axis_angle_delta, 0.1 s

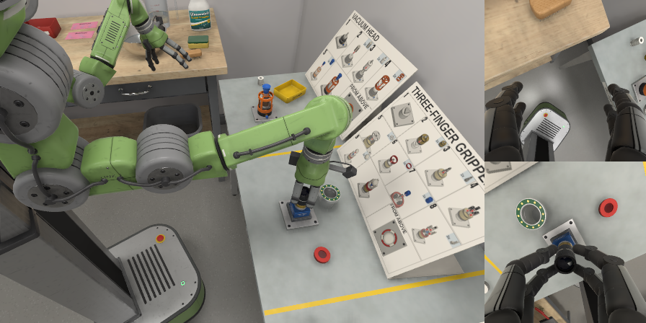R 500 -355 103, 0 0 -100, -79 -61 0, 22, tips 18 -19 147, 18 19 146, -18 19 147, -18 -19 147. L 458 353 138, 35 -3 -94, 59 -77 25, 126, tips 18 74 147, 18 -74 147, -18 -74 147, -18 74 147. Base. Camera 152 -595 690, 36 54 -76, 83 -56 0

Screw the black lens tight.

right position: 0.0 0.0 0.0; rotation: 0.00 -0.02 1.00 23.5; gripper: 2.2; thumb: 0.0 0.0 0.0; index: 0.0 0.0 0.0; middle: 0.0 0.0 0.0; ring: 0.0 0.0 0.0
left position: 0.0 0.0 0.0
base: 0.0 0.0 0.0
